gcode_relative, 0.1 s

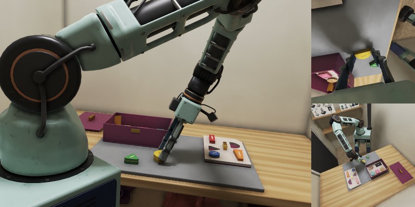R 478 100 48, -24 29 -93, -77 -63 0, 59. Camera -179 -395 397, 75 62 -24, 65 -76 7

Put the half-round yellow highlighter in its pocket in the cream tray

G91 G1 X5.0 Y-1.9 Z8.2 A0.0 B0.0 C-4.2 S48.0
